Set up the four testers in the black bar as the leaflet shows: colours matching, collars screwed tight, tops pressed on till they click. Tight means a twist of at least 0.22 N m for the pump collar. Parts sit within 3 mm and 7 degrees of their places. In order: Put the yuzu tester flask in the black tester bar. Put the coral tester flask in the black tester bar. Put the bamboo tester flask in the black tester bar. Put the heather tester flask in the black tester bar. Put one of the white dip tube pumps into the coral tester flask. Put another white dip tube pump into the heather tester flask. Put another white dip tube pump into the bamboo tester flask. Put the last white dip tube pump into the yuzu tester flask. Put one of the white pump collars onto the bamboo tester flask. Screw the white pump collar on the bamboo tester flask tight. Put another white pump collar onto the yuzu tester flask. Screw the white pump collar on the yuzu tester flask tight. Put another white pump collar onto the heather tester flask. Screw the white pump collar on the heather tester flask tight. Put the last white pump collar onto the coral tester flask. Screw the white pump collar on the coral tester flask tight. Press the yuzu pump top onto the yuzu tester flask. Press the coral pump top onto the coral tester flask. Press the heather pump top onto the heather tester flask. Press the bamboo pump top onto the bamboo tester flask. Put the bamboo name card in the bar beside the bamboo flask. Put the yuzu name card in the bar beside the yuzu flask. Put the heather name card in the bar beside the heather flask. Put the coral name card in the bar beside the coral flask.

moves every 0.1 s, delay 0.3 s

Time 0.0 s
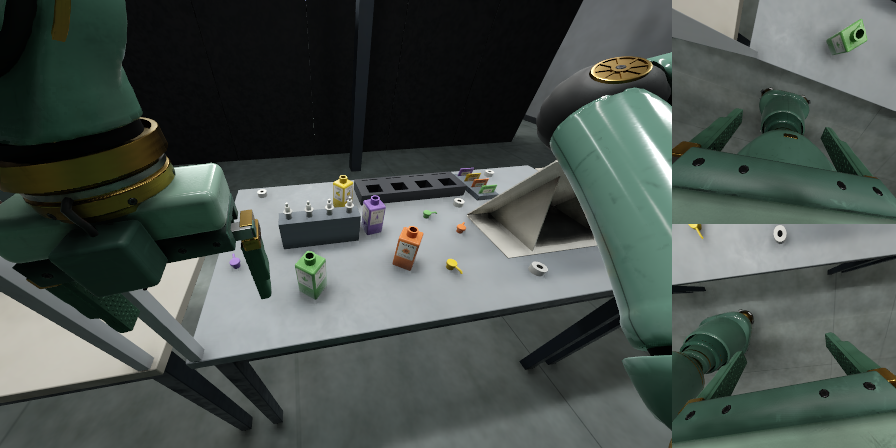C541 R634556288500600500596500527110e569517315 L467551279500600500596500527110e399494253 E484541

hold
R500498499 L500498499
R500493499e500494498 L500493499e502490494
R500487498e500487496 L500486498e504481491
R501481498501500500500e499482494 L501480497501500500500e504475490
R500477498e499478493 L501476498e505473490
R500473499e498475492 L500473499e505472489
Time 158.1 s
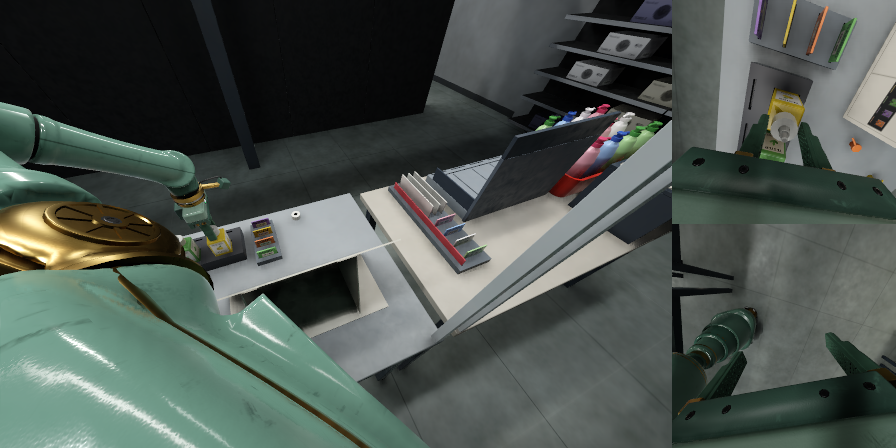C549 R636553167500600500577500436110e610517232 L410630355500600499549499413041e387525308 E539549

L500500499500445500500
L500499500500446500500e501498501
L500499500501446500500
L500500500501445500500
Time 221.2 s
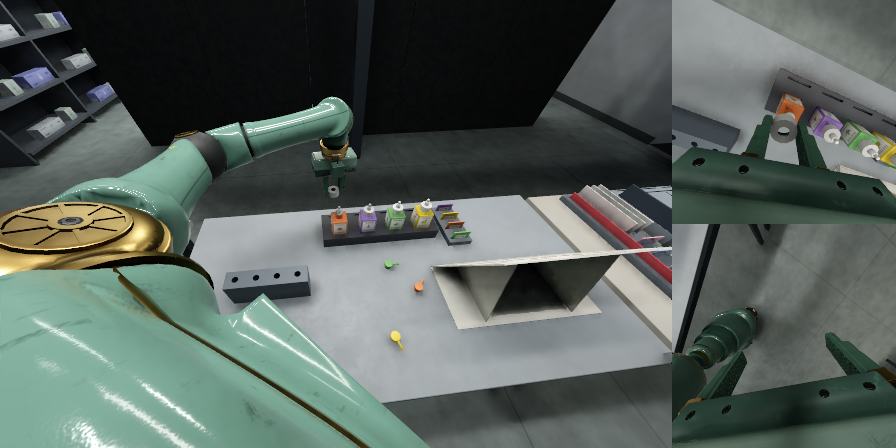C549 R636554167500600500577500436110e610518232 L500611377499600500596501529032e436560343 E539549

hold
L500499500
L500500500
L501503497
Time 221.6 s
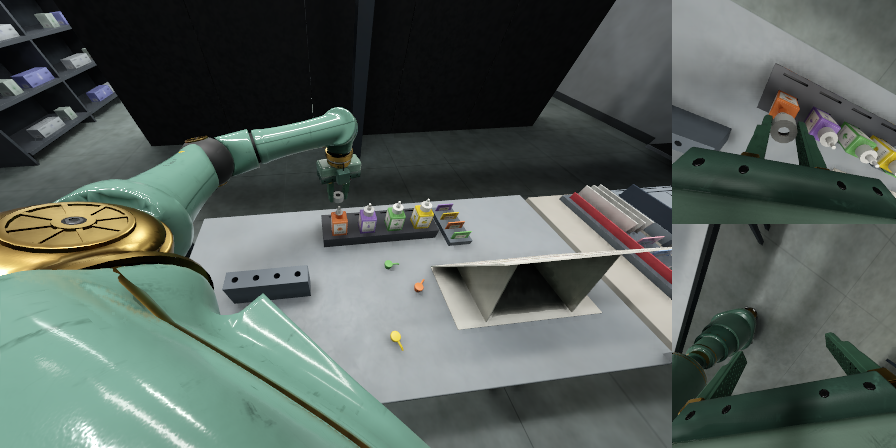C549 R636554167500600500577500436110e610518232 L502616377500600500595500531032e438562343 E539549

L502506493
L502507492501500499500
L502507493
L501509496500500499500
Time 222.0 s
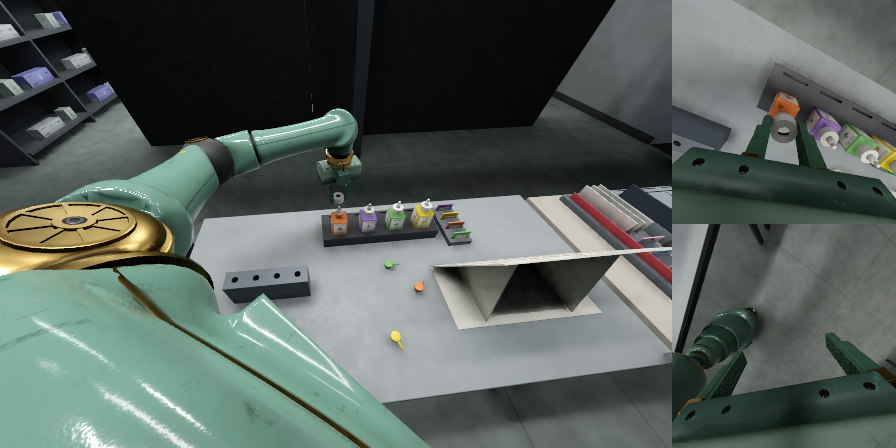C549 R636554167500600500577500436110e610518232 L503617376500600500595500531032e438562343 E539549

L500513499
L500514500
L500514499
L499513499
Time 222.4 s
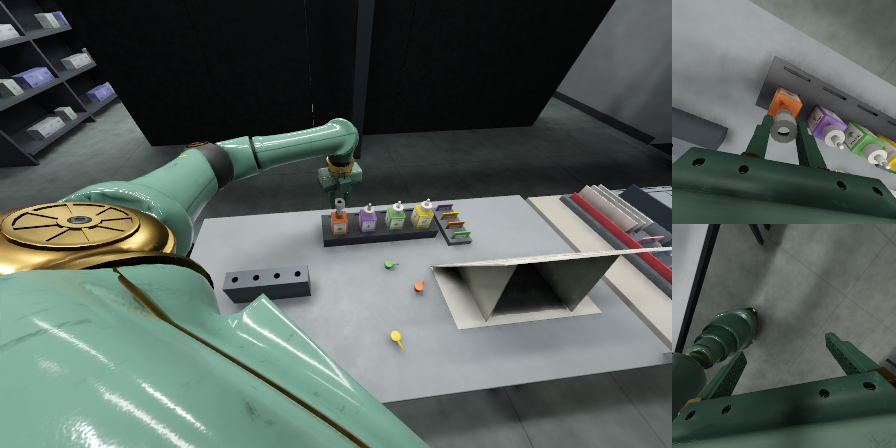C549 R636554167500600500577500436110e610518232 L503621374501600501595499531032e437564342 E539549

L499511500
L500507500
hold
hold
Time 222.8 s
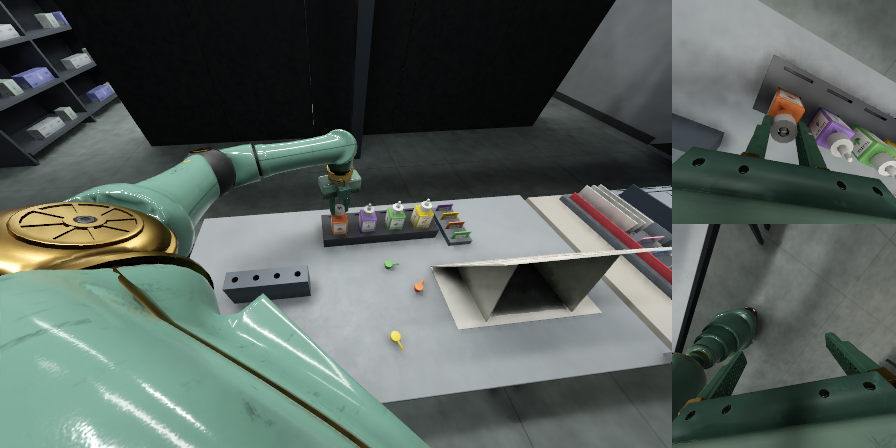C549 R636554167500600500577500436110e610518232 L503626374501600500595499531032e438567341 E539549

hold
L499500500
L499498500
hold
L500498501
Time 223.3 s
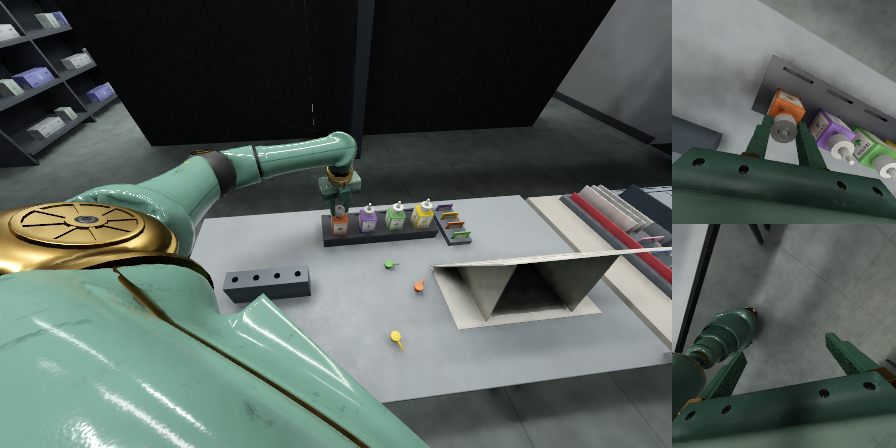C549 R636554167500600500577500436110e610518232 L504628374501600501595499531032e438567341 E539549

L500500500
L500502500
hold
L500502500
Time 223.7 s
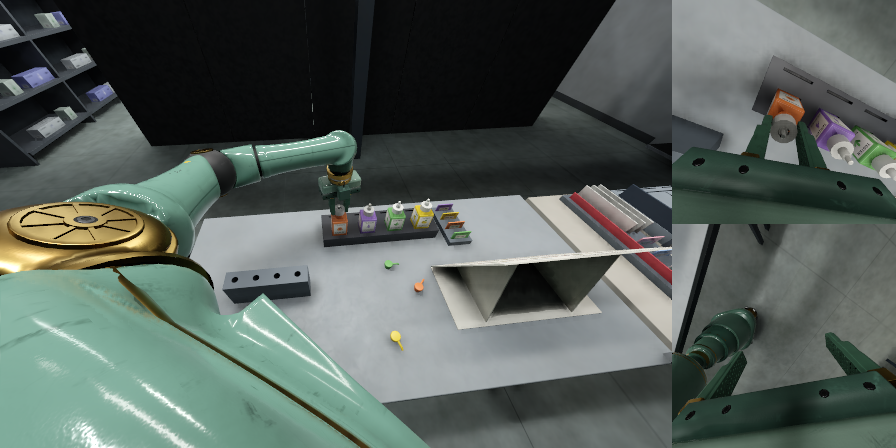C549 R636554167500600500577500436110e610518232 L503627374501600501595499531032e438567341 E539549

hold
hold
L499499500
hold
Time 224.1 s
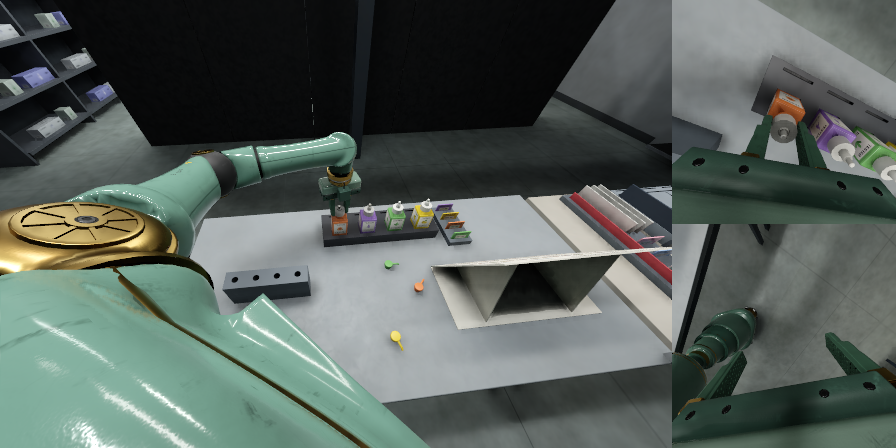C549 R636554167500600500577500436110e610518232 L504628374501600500595499531032e438568341 E539549

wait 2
L500500500500512500500
L500500500500534500500
L500501500500548500500
L500501499500553500500
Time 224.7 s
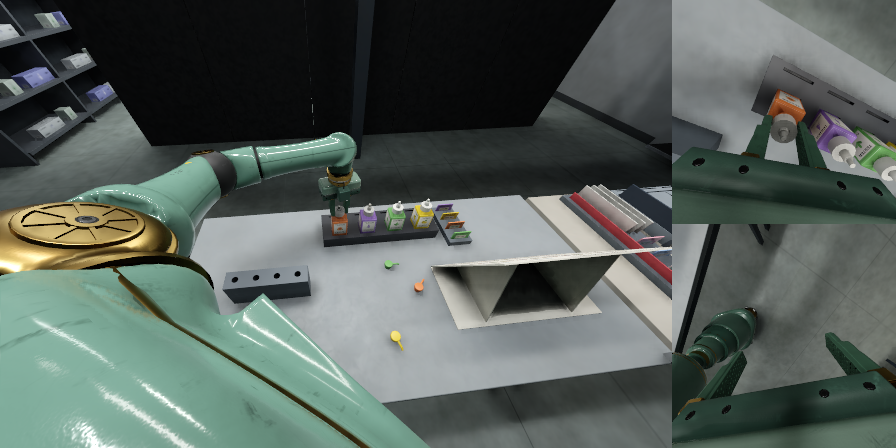C549 R636554167500600500577500436110e610518232 L503628374501600500595499531032e438568341 E539549

L499502499500554500500
L499501499499555500500
L499501499499554501500
L499501500499554501500
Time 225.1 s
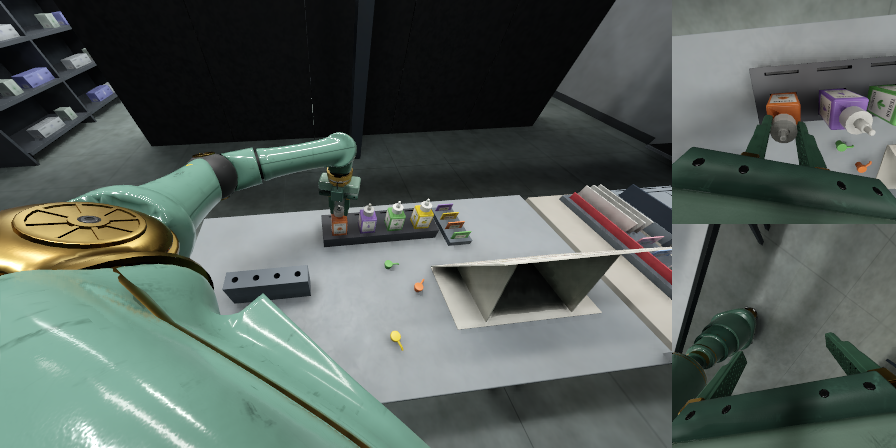C549 R636554167500600500577500436110e610518232 L503629374501600500595499469032e438569340 E539549

L499501500499554500500
L499501499499554500500
L499501499500554500500
L500501500499554500500
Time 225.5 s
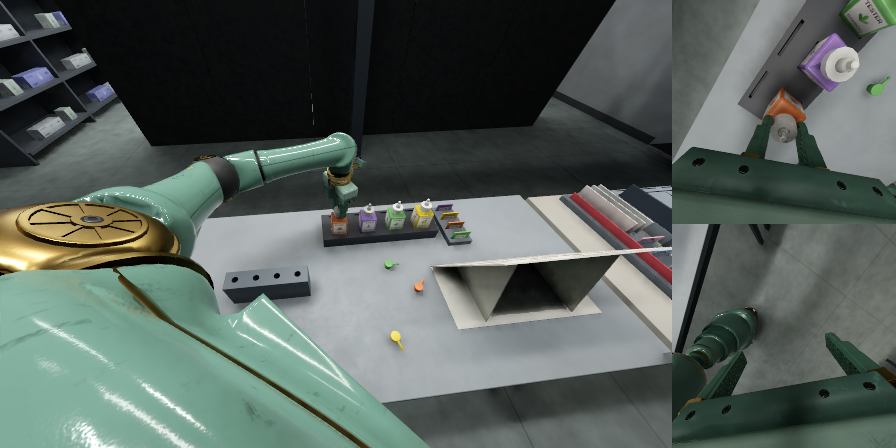C549 R636554167500600500577500436110e610518232 L503629374501600499543499410032e439570340 E539549

L499500500499555500500
L499501499499554500500
L499501499499555500500
L499500499499554501500
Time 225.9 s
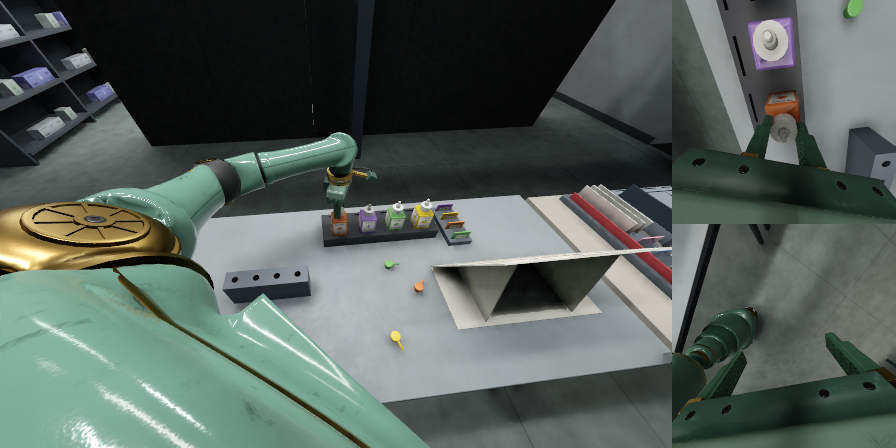C549 R636554167500600500577500436110e610518232 L503629374500600499463499407032e440572339 E539549

L499500499499554501500
L499501499499555500500
L499501500499554500500
L499501500500554501500
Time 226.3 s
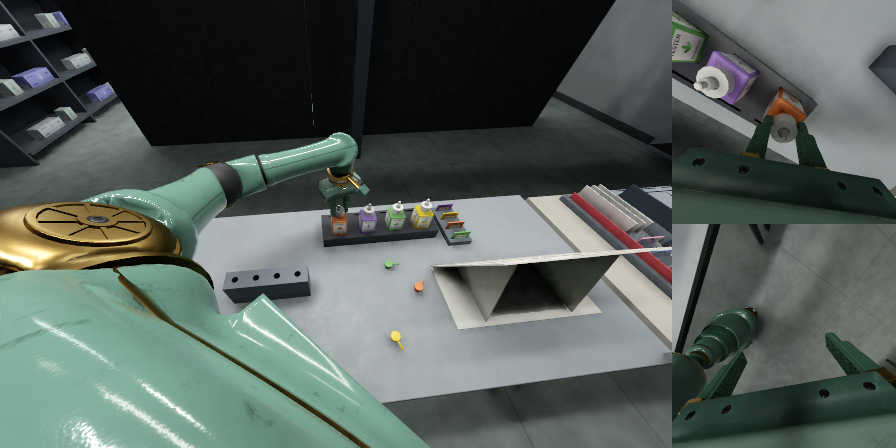C549 R636554167500600500577500436110e610518232 L503629374500600500412500453032e440573339 E539549

L499501500500554501500
L499501500500554501500
L499501501500554501500
L499500500499554500500
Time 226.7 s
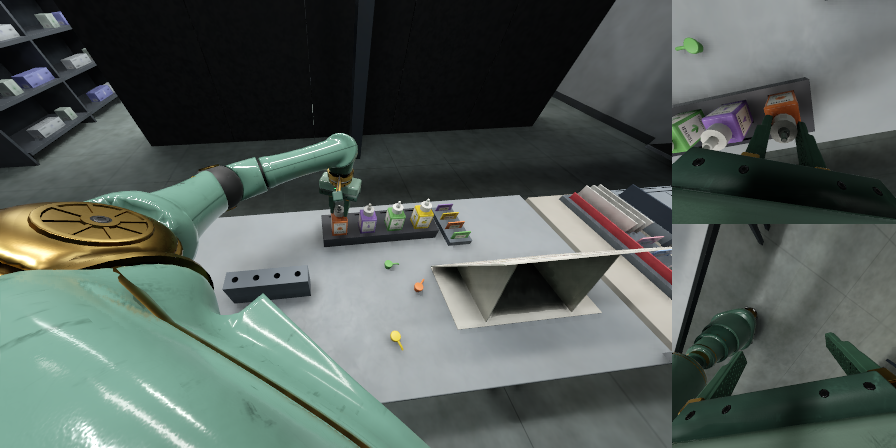C549 R636554167500600500577500436110e610518232 L503629374500600500405500532032e440574338 E539549

L499500500500542500500
L500500500500521500500
hold
hold
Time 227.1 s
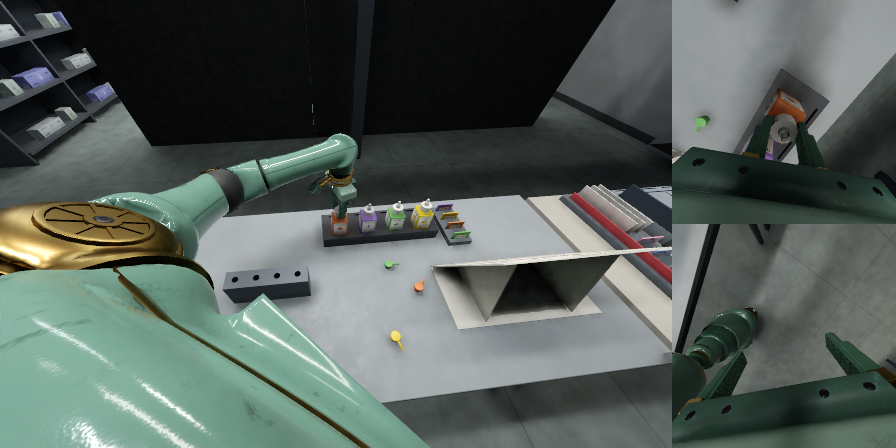C549 R636554167500600500577500436110e610518232 L503629374500600501458499591032e440576337 E539549

L500500500500500500514
L500500500500500500509
hold
hold
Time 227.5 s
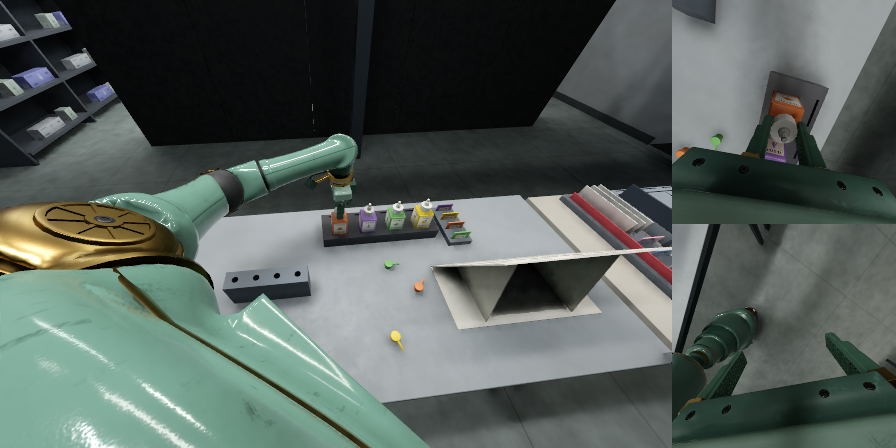C549 R636554167500600500577500436110e610518232 L503629374500600501486499599032e440576337 E539549

L500499500500496500500
L500499500500477500500
L500500500501457500500
L499500500501448500500
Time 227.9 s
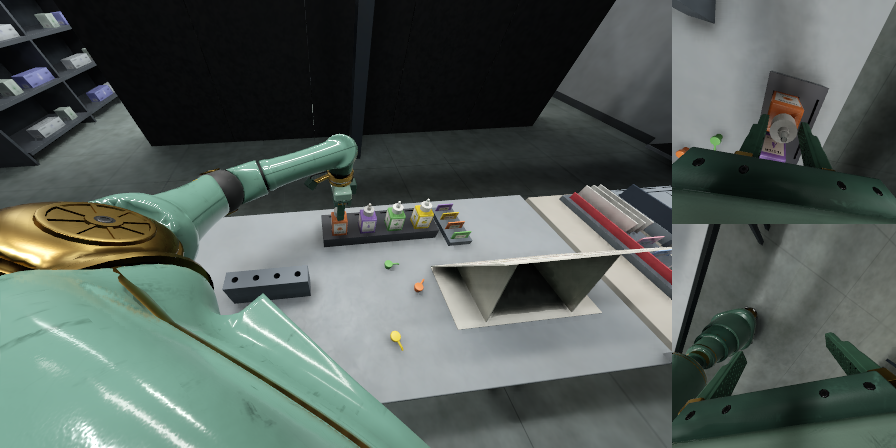C549 R636554167500600500577500436110e610518232 L503629374500600501486499599041e440576337 E539549

L499499499500447500500
L499499499500447500500
L500499500501447501500
L500500500501447501500
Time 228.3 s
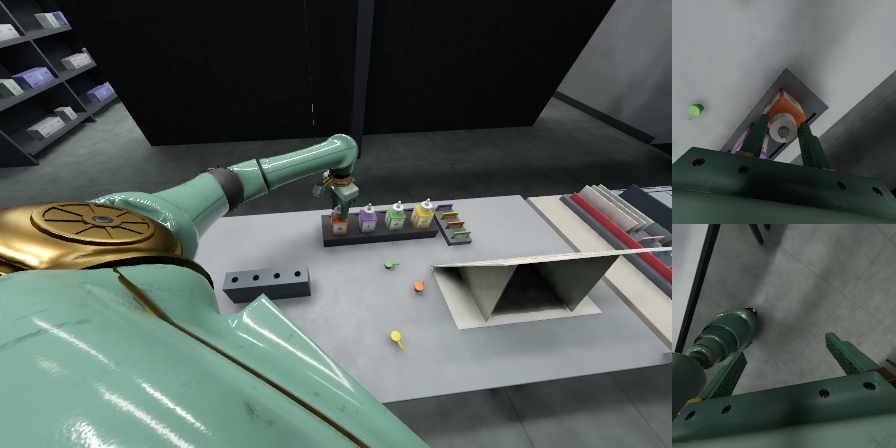C549 R636554167500600500577500436110e610518232 L503629374500600501437499578041e440575338 E539549

L500500499501447500500
L499500499500447500500
L500499500500446500500
L500499500501446500500
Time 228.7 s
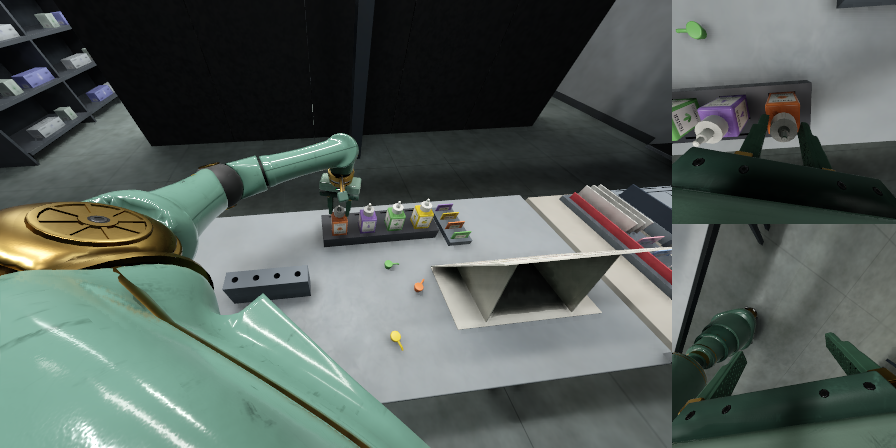C549 R636554167500600500577500436110e610518232 L503629374499600500400499509041e440573339 E539549

L500500499501446500500
L500499499500446500500
L500499500500446500500
L500500501501447500500
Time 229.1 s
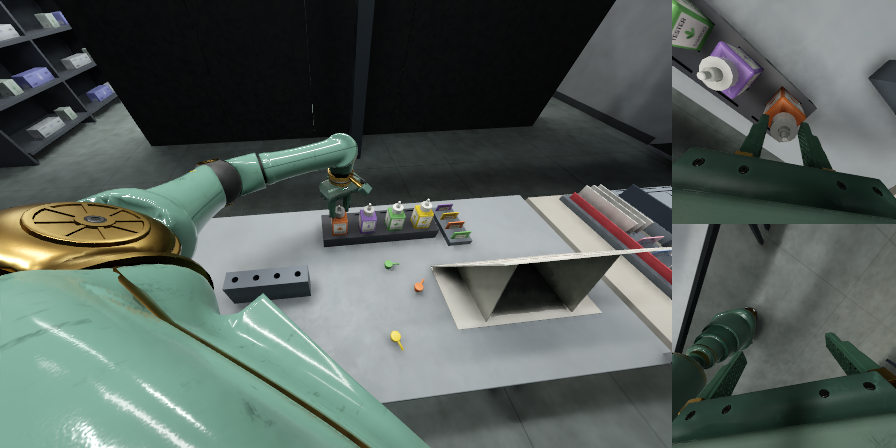C549 R636554167500600500577500436110e610518232 L503629374499600499424499435041e440572339 E539549

L499500500501447500500
L500499499500446500500
L500499500500447500500
L500500500500446500500
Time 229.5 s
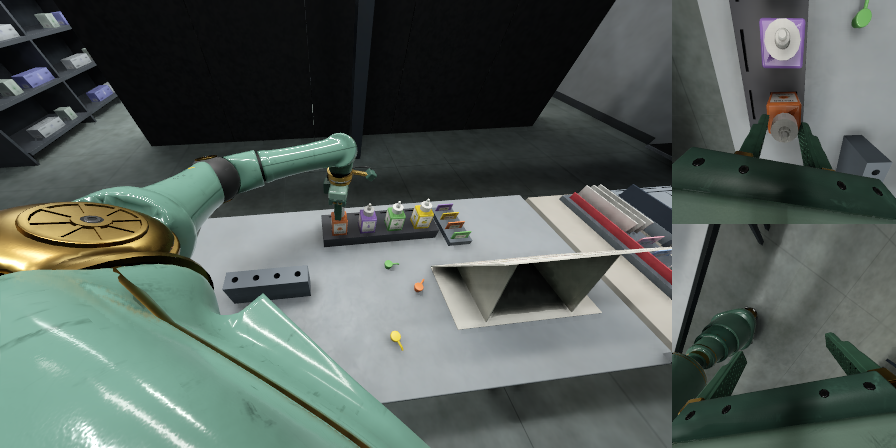C549 R636554167500600500577500436110e610518232 L503629374500600499485499401041e439570340 E539549

L500500500501446500500e499500500
L500500499501447500500
L499500499500446500500
L499499500500446500500
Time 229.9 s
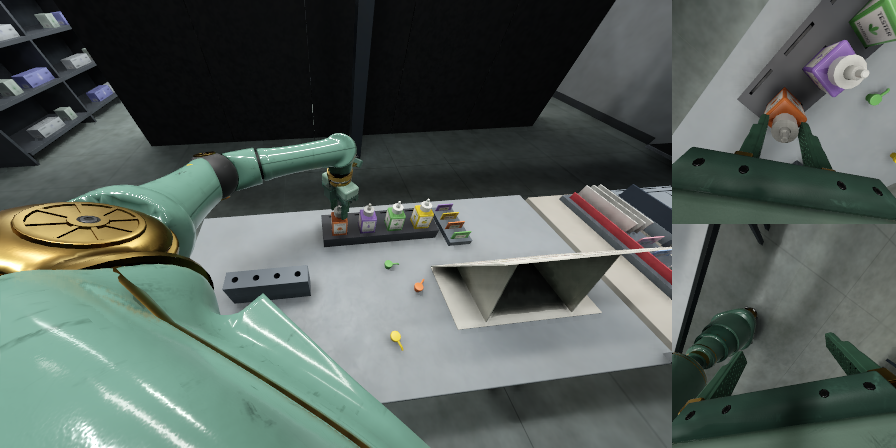C549 R636554167500600500577500436110e610518232 L503629374501600500561499420041e439568340 E539549

L500499500500446500500
L500499500501447500500
L499500500501450500500
L499499500500468500500
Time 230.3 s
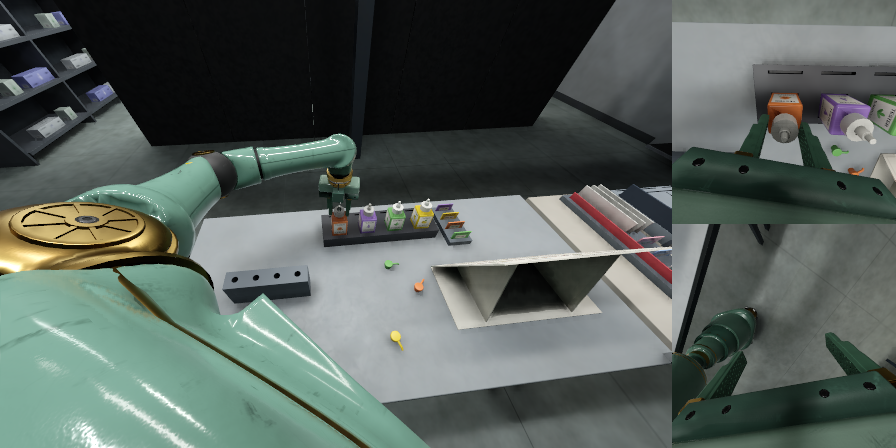C549 R636554167500600500577500436110e610518232 L503629374501600500600499499041e438568341 E539549

L500499500500488500500
hold
hold
L500500500500501500460
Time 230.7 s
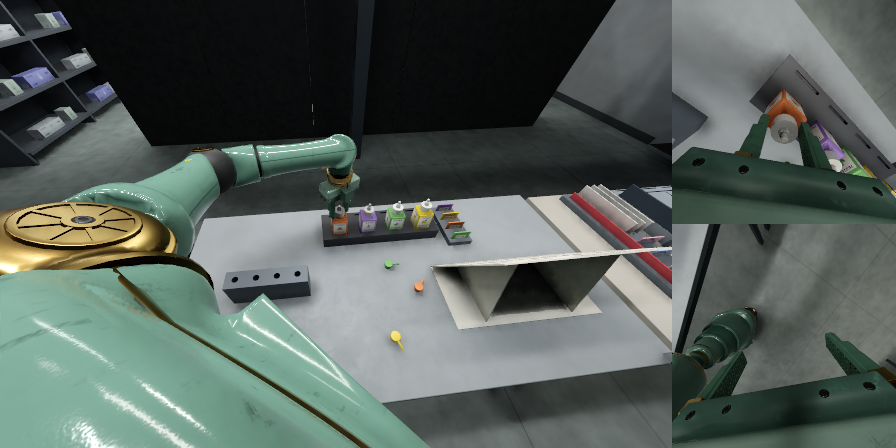C549 R636554167500600500577500436110e610518232 L503629374500600501579499561041e438566341 E539549

L499500500500500500460
L499500500500500500468
hold
hold
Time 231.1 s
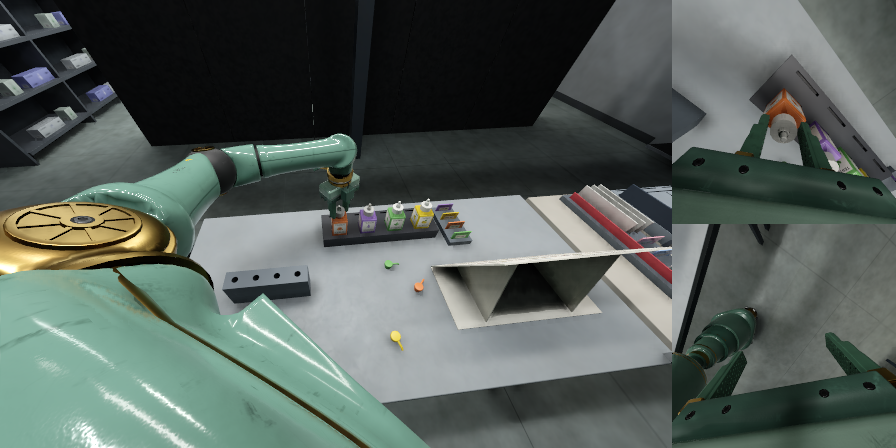C549 R636554167500600500577500436110e610518232 L503629374500600501578499562040e438566341 E539549

hold
L500501499
hold
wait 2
L500501500500504500500
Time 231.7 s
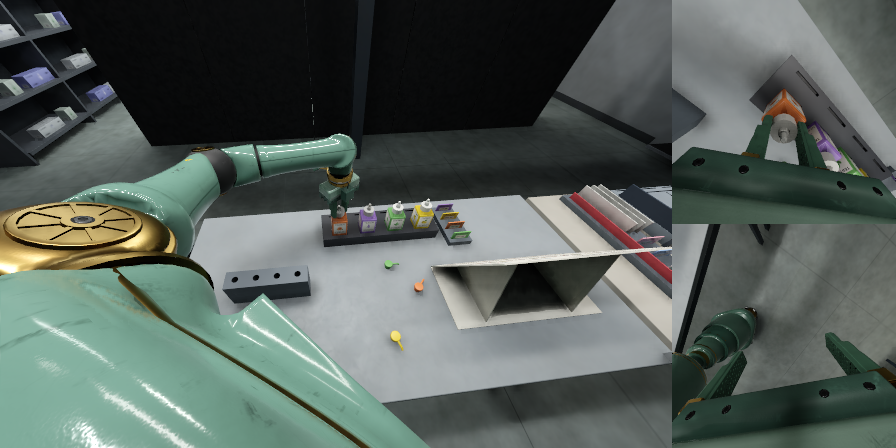C549 R636554167500600500577500436110e610518232 L503629374501600501578499562032e438566341 E539549

L500501500500522500500
L500501499499542500500
L500500499499552500500
L499501500499554500500
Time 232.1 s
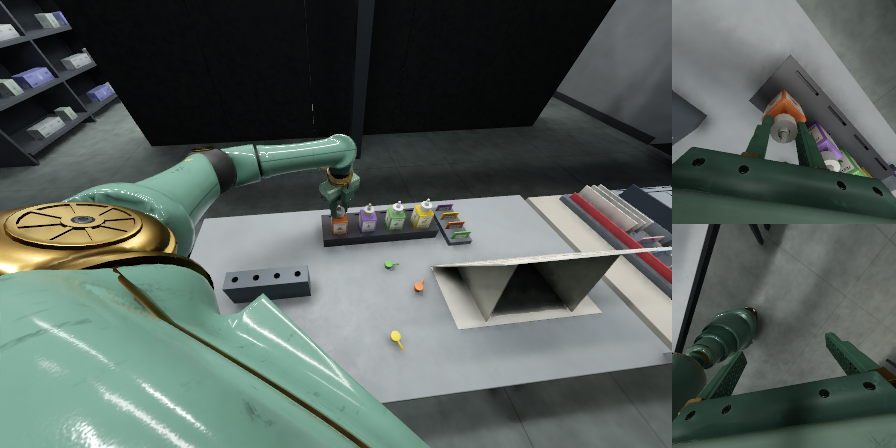C549 R636554167500600500577500436110e610518232 L503629374501600501582499557032e438566341 E539549

L499501500499554500500
L499501499500554500500
L499500499500554501500
L499500500499554501500
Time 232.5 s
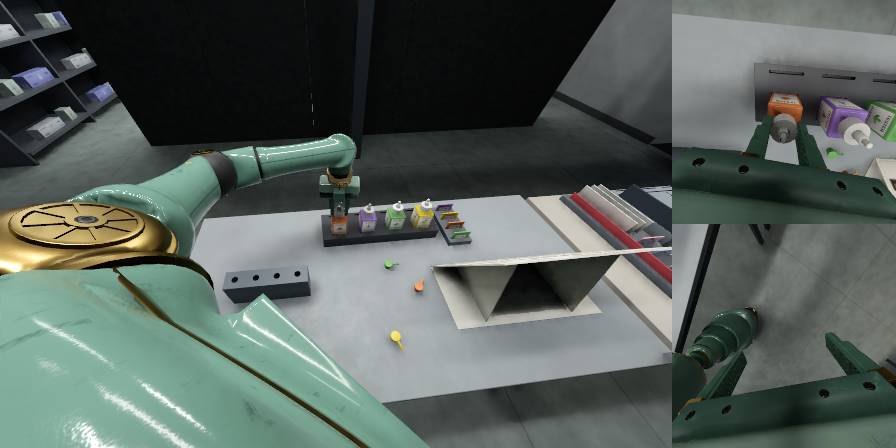C549 R636554167500600500577500436110e610518232 L503629374501600500599499485032e438568341 E539549

L499501500499554501500
L499501499499553500500
L499501499500554500500
L499501500499555500500
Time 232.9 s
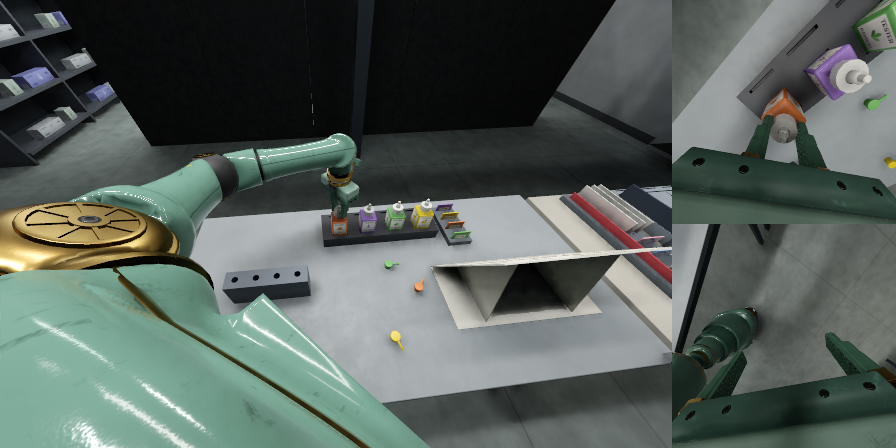C549 R636554167500600500577500436110e610518232 L503629374501600499557499418032e439569340 E539549

L499501500499554501500
L499501499500553501500
L499500499500554500500
L499500500499554500500
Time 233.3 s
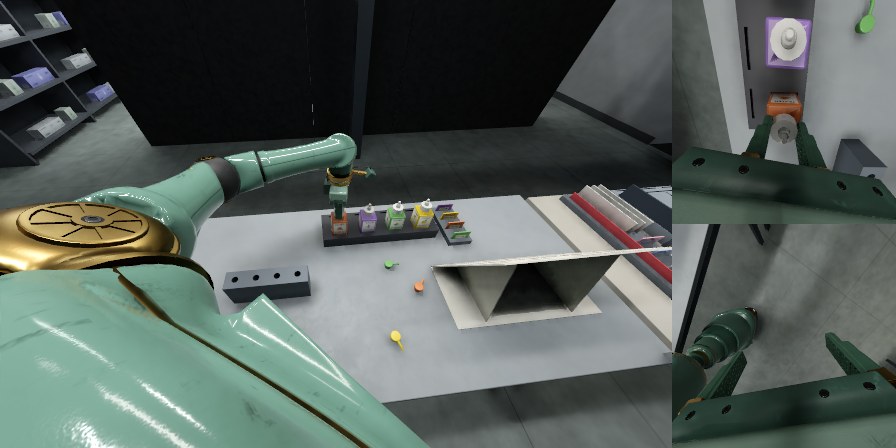C549 R636554167500600500577500436110e610518232 L503629374501600499480499402032e439570340 E539549

L499501500499554501500
L499501499499554501500
L499501499500553501500
L498501499499553501500
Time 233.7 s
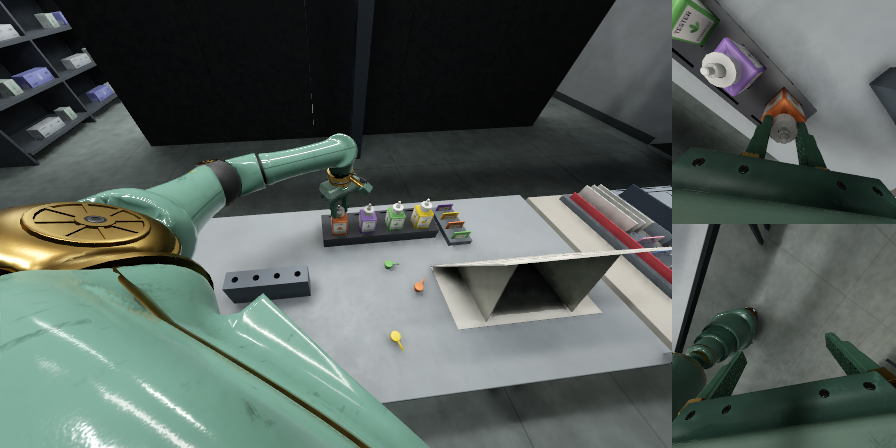C549 R636554167500600500577500436110e610518232 L503630374500600499416500446032e440572339 E539549

L498501500499554501500
L498500500499554501500
L499501500500554501500
L499501500500554501500
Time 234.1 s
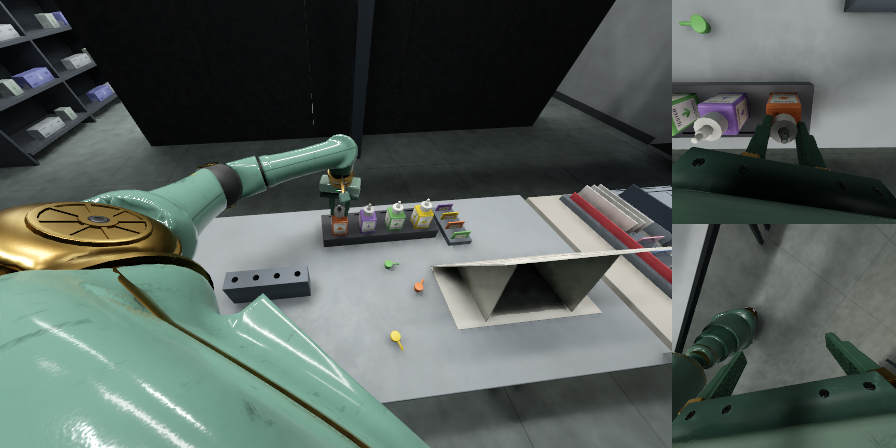C549 R636554167500600500577500436110e610518232 L503630374500600500403500524032e440573339 E539549

L499500500500554501500
L499500501499550501500
L499500501500532501500
L499500500
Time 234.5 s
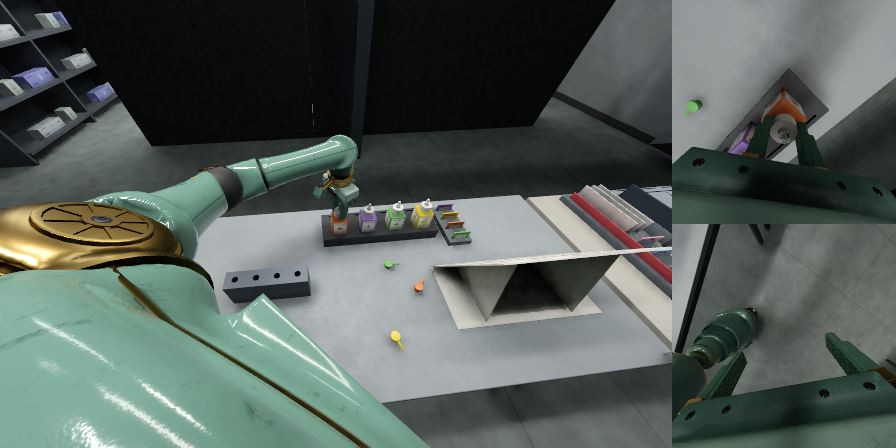C549 R636554167500600500577500436110e610518232 L503630374500600501449499586032e440575338 E539549

L499500500500502500500
hold
hold
L499500500501500501514
